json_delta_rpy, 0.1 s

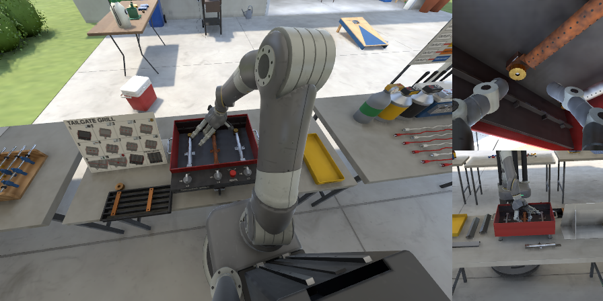R 610 61 129, 26 23 -94, -56 83 5, 50, tips 0 -37 176, 30 125 157, 0 36 178, -30 125 157. Base. Head -15 55. Camera 10 138 774, 55 -15 -82, -26 -97 0

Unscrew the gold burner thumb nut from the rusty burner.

{"arm": {"position": {"x": -3.4, "y": 2.7, "z": 4.1}, "rotation": {"roll": -0.9, "pitch": 1.5, "yaw": 1.1}, "grip": 0.43, "thumb": {"thumb_x": 0.0, "thumb_y": -7.7, "thumb_z": 0.0}, "middle": {"middle_x": 0.0, "middle_y": 8.6, "middle_z": 0.0}}}
